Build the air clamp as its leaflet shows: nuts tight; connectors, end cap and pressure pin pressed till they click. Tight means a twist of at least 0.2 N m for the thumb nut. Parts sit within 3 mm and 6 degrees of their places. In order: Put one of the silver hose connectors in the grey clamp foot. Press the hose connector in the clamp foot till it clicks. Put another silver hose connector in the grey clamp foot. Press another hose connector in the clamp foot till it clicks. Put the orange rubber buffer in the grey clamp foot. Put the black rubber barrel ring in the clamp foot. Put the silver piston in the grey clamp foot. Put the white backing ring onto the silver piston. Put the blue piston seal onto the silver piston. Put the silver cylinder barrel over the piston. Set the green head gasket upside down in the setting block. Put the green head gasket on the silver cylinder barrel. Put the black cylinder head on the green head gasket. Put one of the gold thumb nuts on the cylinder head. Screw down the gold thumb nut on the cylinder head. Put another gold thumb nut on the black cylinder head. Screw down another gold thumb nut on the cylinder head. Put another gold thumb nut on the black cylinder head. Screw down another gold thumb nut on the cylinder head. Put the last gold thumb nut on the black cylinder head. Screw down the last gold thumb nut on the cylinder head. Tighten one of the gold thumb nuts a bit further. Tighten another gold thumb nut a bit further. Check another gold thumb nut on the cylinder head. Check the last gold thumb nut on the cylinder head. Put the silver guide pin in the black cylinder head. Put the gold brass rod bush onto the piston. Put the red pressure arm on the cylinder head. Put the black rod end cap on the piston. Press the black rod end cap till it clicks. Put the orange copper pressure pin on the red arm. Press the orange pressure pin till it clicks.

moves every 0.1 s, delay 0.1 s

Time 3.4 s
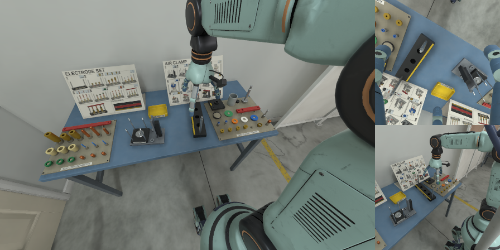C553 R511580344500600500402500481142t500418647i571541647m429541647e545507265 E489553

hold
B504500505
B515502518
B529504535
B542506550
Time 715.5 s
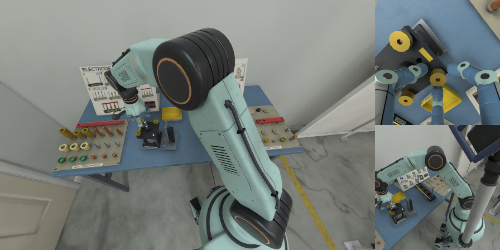C554 R441628346500600500468500595035t500474647i523512647m478513646e502529297 E476554

hold
Rt500505500i495498500m503497500
Rt500506500m504497500
Rt500506500i495498500
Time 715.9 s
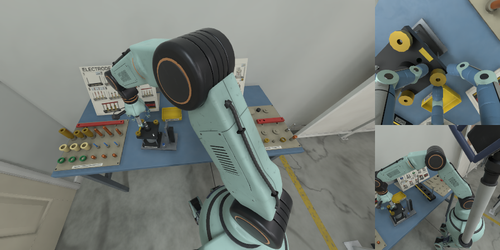C554 R441628346500600500468500595031t500477647i521512647m479512646e502529297 E476554

Rt500506500i495497500m504498500
Rt500505500i495497500m504498500
Rt500501499i499499499m504498500
Rt500502499i497498499m501500500
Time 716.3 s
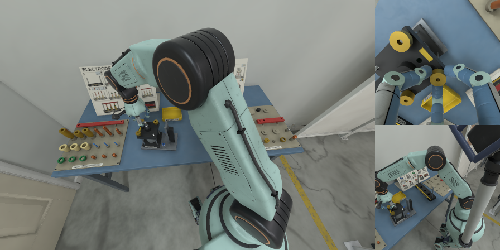C554 R441628346500600500468500595022t500482648i517510648m483510647e502529297 E476554

Rt500508496i490494495m508496496
R500500500500501500500t500514494i483490491m514492492
R500500500500512500500
R500499500500526500500
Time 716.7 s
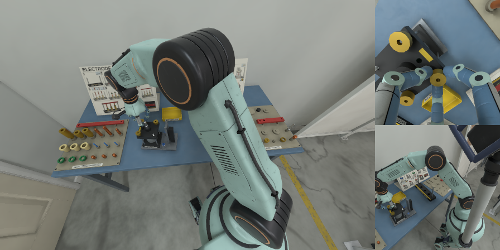C554 R441628346500600500471500596019t500483646i516509647m484509646e502529297 E476554

R500499500500539500500m513492493
R500499500500548500500m512491493
R500499500500552500500t500514494i482491490m514490492
R500500501500552500500t500515492i480490488m516489490
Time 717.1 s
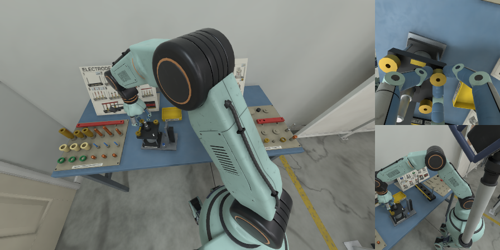C554 R441628346500600500533500595019t500483646i516509647m485510646e502529297 E476554

R500500501500543500500t500517492i478489487m517488489
R500499500501531500500
R500499500501518500500
Rt500515493i481490490m515489491
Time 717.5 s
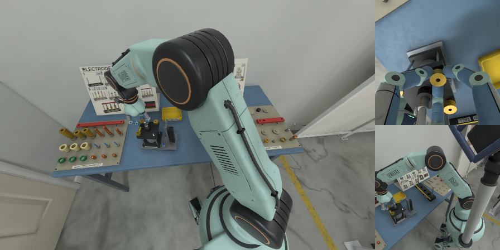C554 R440628346500600500579500562018t500484647i516509647m485509646e502529297 E476554

Rt500512494i484492492m512491493
hold
hold
hold
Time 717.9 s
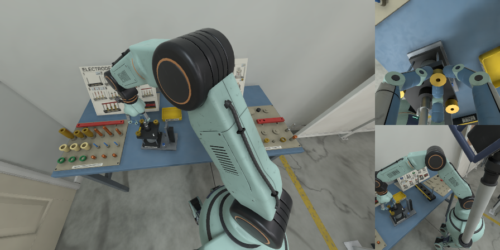C554 R440628346500600500580500560019t500483647i516509647m485509646e502529297 E476554

hold
Rt500511495i485493493m511492494
Rt500505498i493497497m505496498
Rt500499500i501500500m499500500
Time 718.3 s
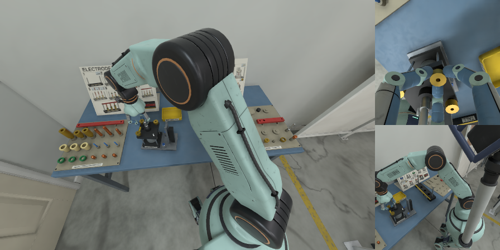C554 R440628346500600501580500560019t500483647i516509647m485509646e502529297 E476554

Rt500497500i502501500m498501500
Rt500496500i504502500m496502500
Rt500492499i506504499m493504499
Rt500494500i504503500m495503500
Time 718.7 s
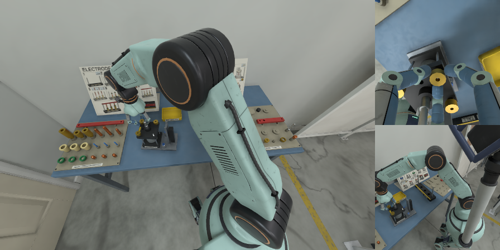C554 R440628346500600501580500560027t500479647i519510647m482511646e502529297 E476554

hold
Rm499500501
R500500500499483500500
R500501500499461500500
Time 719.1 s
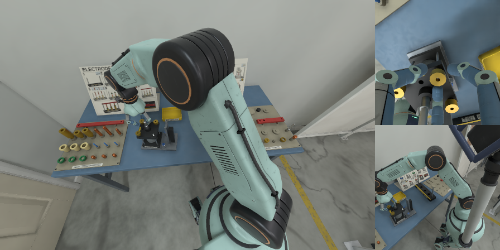C554 R440628346500600500578500563036t500474647i522513647m477513647e502529297 E476554

R500501500500449500500
R500500500500446500500
R500500500500445500500
R499500500500445500500
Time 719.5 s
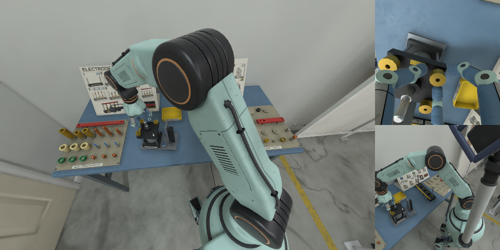C554 R440628346500600500513500599036t500474647i522513647m477513647e502529297 E476554

R499500500500461500500
R500500500500483500500
hold
hold
